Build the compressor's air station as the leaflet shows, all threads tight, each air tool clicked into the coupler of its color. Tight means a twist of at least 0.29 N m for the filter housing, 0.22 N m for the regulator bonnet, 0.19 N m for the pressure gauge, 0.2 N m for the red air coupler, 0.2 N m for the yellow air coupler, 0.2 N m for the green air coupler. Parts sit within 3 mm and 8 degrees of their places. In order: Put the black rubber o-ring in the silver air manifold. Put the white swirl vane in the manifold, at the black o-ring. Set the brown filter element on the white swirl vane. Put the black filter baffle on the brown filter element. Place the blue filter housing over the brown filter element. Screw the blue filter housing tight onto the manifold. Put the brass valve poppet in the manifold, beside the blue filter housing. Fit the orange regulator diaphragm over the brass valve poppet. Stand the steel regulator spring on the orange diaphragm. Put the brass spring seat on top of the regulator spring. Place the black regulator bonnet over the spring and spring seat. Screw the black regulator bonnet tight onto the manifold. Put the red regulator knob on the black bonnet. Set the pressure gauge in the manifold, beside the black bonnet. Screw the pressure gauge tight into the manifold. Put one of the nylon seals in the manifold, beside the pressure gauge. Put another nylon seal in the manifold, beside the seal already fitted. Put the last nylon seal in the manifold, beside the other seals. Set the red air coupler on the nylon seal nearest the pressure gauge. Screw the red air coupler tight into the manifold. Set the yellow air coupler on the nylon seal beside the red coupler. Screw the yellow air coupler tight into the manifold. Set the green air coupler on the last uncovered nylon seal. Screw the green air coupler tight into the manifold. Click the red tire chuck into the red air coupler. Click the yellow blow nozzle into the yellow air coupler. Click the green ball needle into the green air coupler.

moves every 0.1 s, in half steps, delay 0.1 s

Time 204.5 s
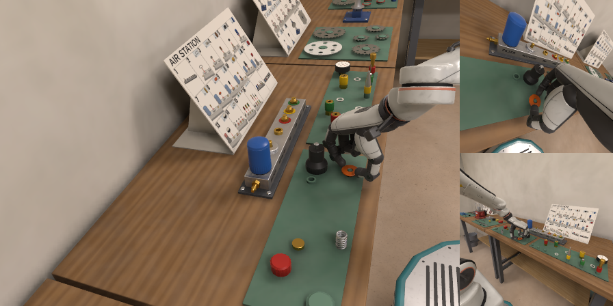C536 R550648422501600499445501583017t524539655i525591657m509562591r486559581l469559574e671550403

Rm500501498r500502499l500501499
hold
R500496500
R500488500
R500478502
R502472501
R502472500
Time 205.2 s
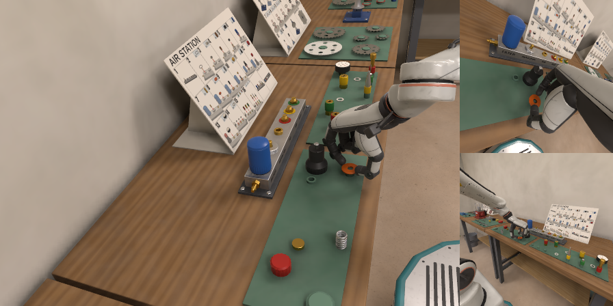C536 R550646422501600499445501583017t524539655i525591657m509564589r486560580l469560572e671550403

R500474500
hold
R500496502
hold
hold
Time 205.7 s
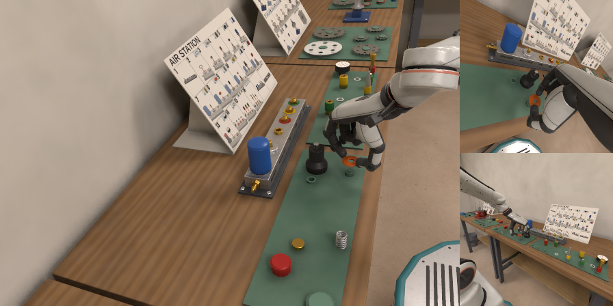C536 R550641422501600499445501583017t524539655i525591657m509564589r486560580l469560572e673551403

R500484500
R498466500500498500500
R489446505500494502500
R475438514500490500500
R454452523500482498500
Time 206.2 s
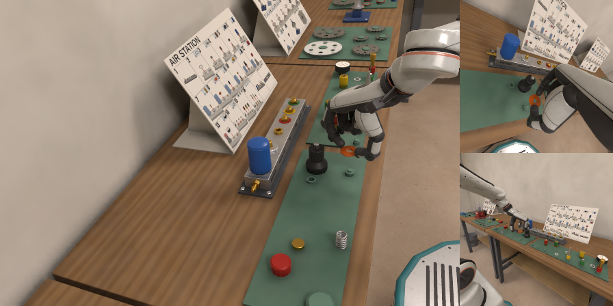C536 R548632422500600499442501582017t524539655i525591657m509564589r486560580l469560572e674551403

R436474532500476500500
R421492540500470502500
R414500544500466502500
R406504545500462502500
R406504543499464504500
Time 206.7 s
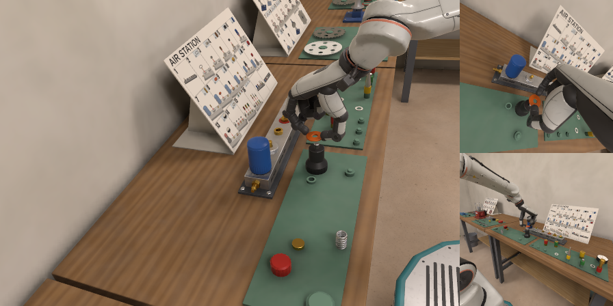C536 R528628432503600499422503563017t524539655i525591657m509564589r486560580l469560572e660549401

R413504540499468506500
R423504537501470506500
R438510532501476506500
R454518523499482504500t502506498i501495497r499501499
R474526512499490504500
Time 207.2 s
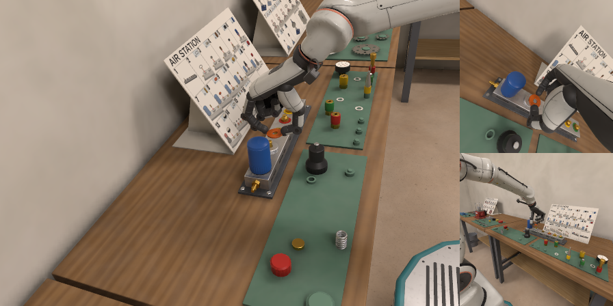C536 R507630441502600500408502539017t524539655i525591657m509564589r486560580l469560572e639549405

R491530506
R500520502
hold
R502498500500500502500
hold
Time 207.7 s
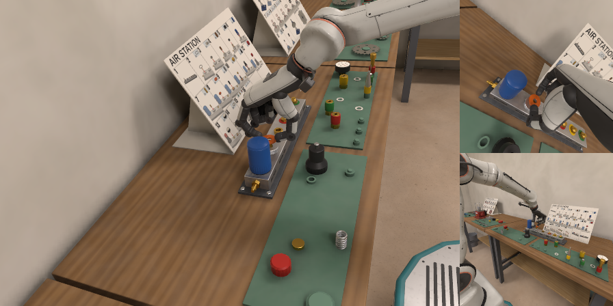C536 R504635442501600500407501537017t525539655i525591656m509564589r485561579l469560572e635550407

hold
hold
R504498499
hold
hold
hold
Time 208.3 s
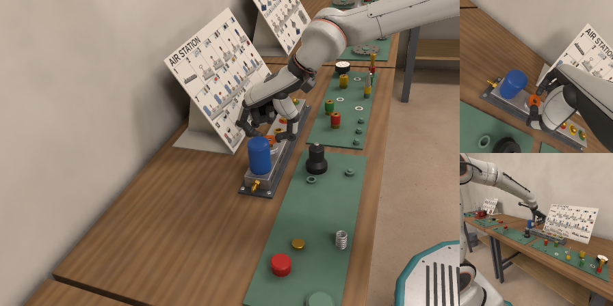C536 R505635442501600500407501536017t525539655i525591656m509564589r485561579l469560572e636550407

R502502501
R502508501
R502512501
R500512500
R502514500
R502512500
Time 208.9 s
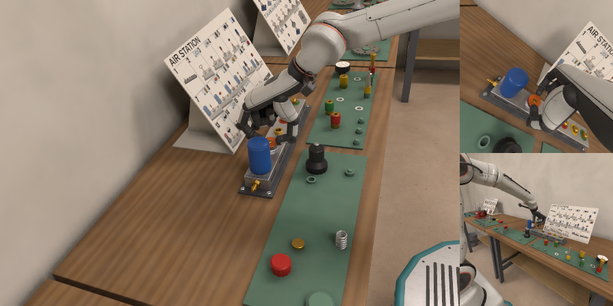C536 R505637442501600500407501536017t525539655i525591656m509564589r485561579l469560572e635550407

hold
hold
hold
hold
hold
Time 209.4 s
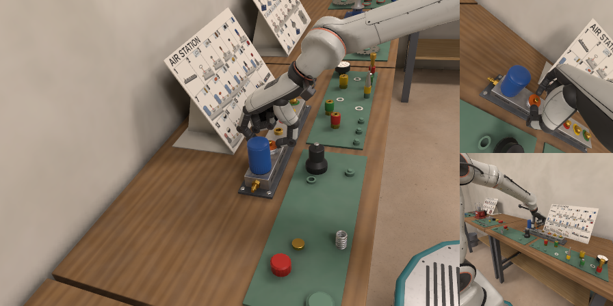C536 R505639442501600500407501536017t525539655i525591656m509564589r485561579l469560572e635550407

hold
Rt500503499i500497499
Rt500499500i500499500
R502500501i500501500
Rt500498500i500502500
Rt500497500i500504500m500500501r500500501l500500501
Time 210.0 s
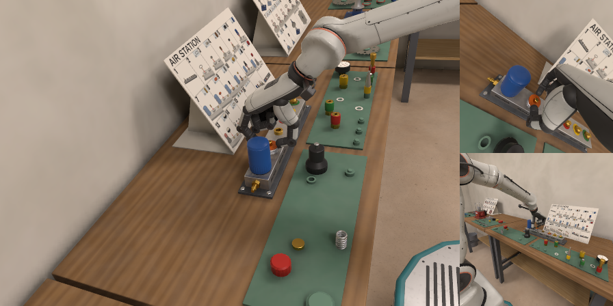C536 R505639442501600500407501536018t525538655i525591656m509564589r485561579l469560572e635550407

Rt499496500i499507500m500499507r500499502l500500504
Rm500497510r500497509l501497507
Rt499499500m500498511r500498506l502496508
Rm500500509r501496506l501497506
Rr500498505l500500502
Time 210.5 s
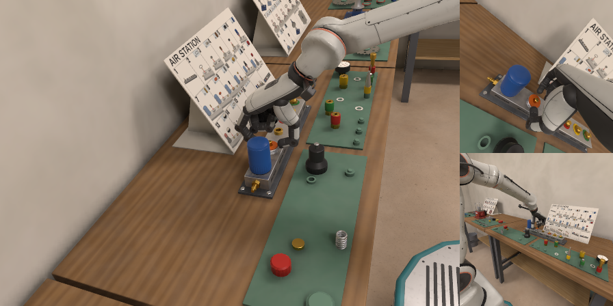C536 R505639442501600500407501536025t524534655i524598656m509561599r486558587l469557579e635550407

Rm500501503l500500503
hold
Rr500501502
Rm500500501r500501502l501499501
R502494500r500501502
R500488500
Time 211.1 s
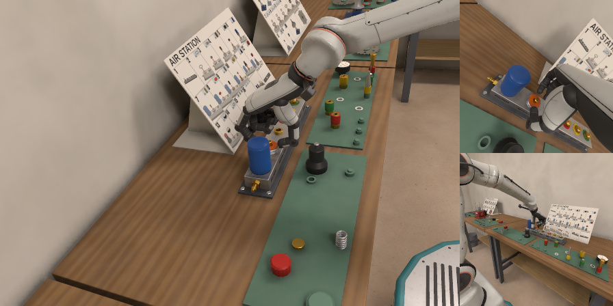C536 R505639442501600500407501536025t523534655i524599656m509562605r486557593l469556584e635550407

R500482500
R502480500
R502484500
R502492501
hold
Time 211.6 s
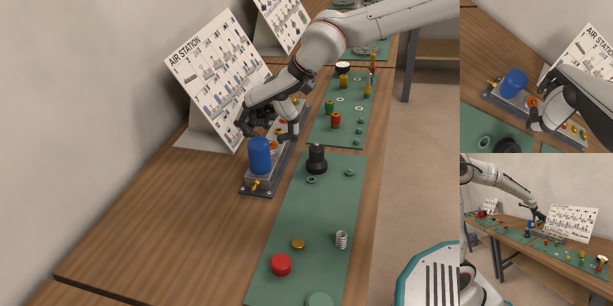C536 R505635442501600500407501537025t523534655i524599656m509562605r486557594l470555585e636550407

hold
hold
R502484500t500502499
R502466500t500504499i500498500m500500499r500500499l500500499
R502444500m499500500r500500501l501500500
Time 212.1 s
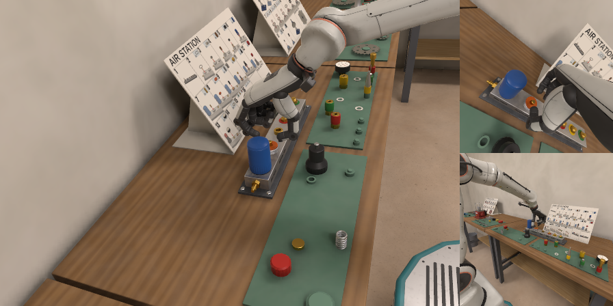C536 R505633442501600500407501536024t523535654i524599656m509562605r486557594l470555585e636550407

R502432500t500502500r500501500
R503420495t501504499i501496499m500500497r500501497l501501498
R507422488t500499500i500499500m501500500r500500499l500501500
R516440463t500502499i500496499m500500498r500500498l500500499
R524468439t500498501i499501501m500500502r500500502l500499502
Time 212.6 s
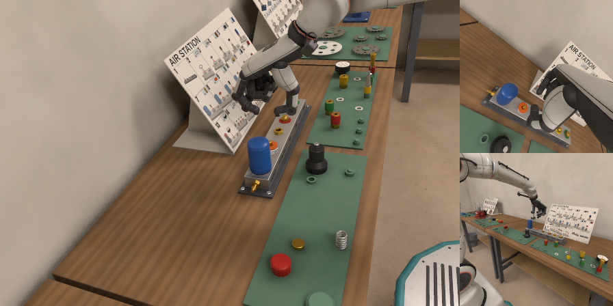C536 R505614440500600500407500537018t524539654i524595656m509562604r486557592l470556583e639549406

R531498423t500499501i500501501
R534518418
R534530411
R535532407
R537532409498498499500
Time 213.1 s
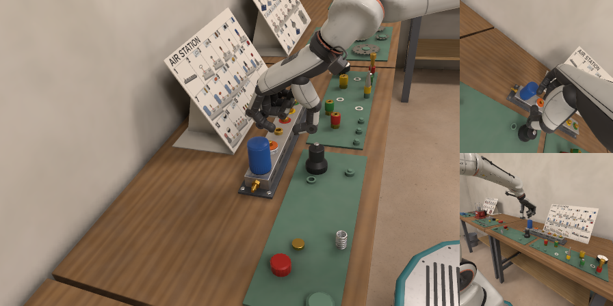C536 R514617418500600500407500537020t524538654i524596657m509562605r486557594l470555585e650548402

R541532408
R540530410
R538528411
R536528409
R534528410
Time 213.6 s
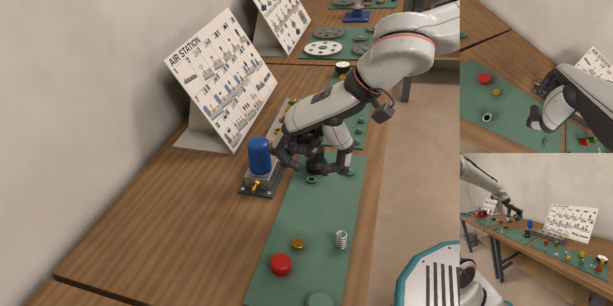C536 R524625393500600500407500536020t524538654i524596657m509562605r486557594l470555585e659549403

R534530411
R532528420
R526530436
R519534452
R510534475
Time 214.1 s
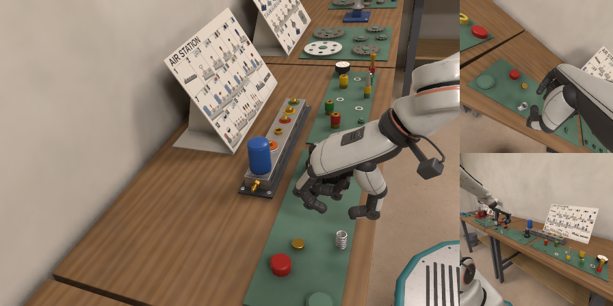C536 R532634372500600500407500536020t524538655i524596657m509562605r486557594l470555585e659549405

R502530493
R500520502
hold
hold
hold
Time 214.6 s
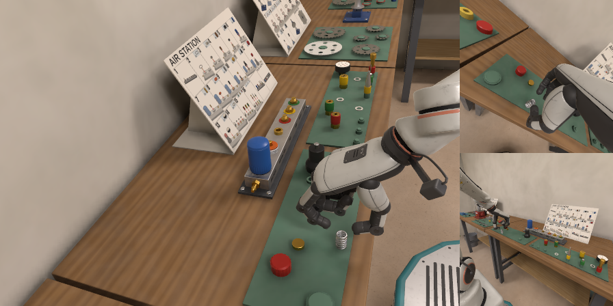C536 R532639369501600499407501536020t524538655i524596657m509562605r486557594l470555585e657549404

hold
R500498502
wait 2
R501508504
R501518504
R500528502
R500528502
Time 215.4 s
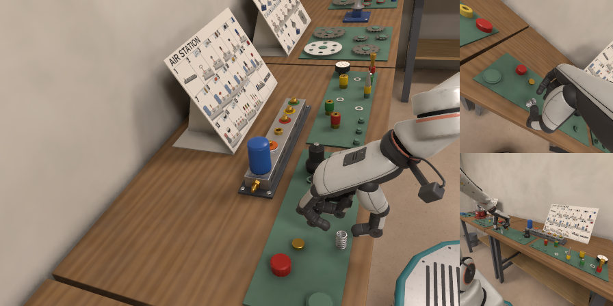C536 R532642370501600499407501536020t524538655i524596657m509562605r486557594l470555585e657548404

R500522502
R500514502
R502508501500502500500
hold
hold
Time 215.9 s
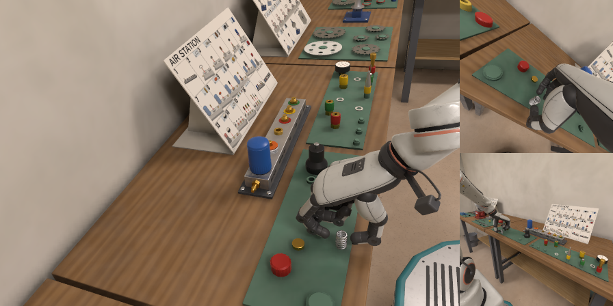C536 R532647370501600499407501537020t524538655i524596657m509562605r486557594l470555585e655548403

hold
R500498502t500505500i500495500
hold
Ri501495500
Rt501502500i501495500
Ri501495500
Rt500502500i500495500
